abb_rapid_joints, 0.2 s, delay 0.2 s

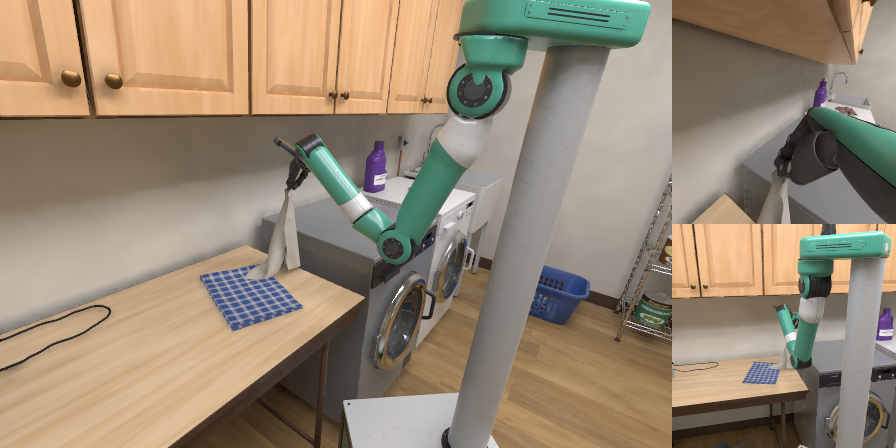R joints 38 12 119 -42 -87 71, 459 -478 1070, 34 -41 -84, -45 -86 24, 0, tips 20 52 153, 30 60 154, 5 59 154. Camera 517 780 1393, -17 -92 -35, -99 15 8
MoveAbsJ [38.4,12.3,118.6,-41.6,-87.1,71.0], vmax, fine, tool0;
g_MoveTo 0.0;
Set_thumb [19.9,51.7,153.3];
Set_index [30.3,60.3,154.2];
Set_middle [4.5,59.4,153.8];

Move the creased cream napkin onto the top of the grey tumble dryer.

MoveAbsJ [44.1,15.8,112.7,-43.2,-88.6,76.1], vmax, fine, tool0;
g_MoveTo 0.3;
Set_thumb [25.8,84.5,138.3];
Set_index [28.1,38.5,143.9];
Set_middle [6.7,49.9,148.4];
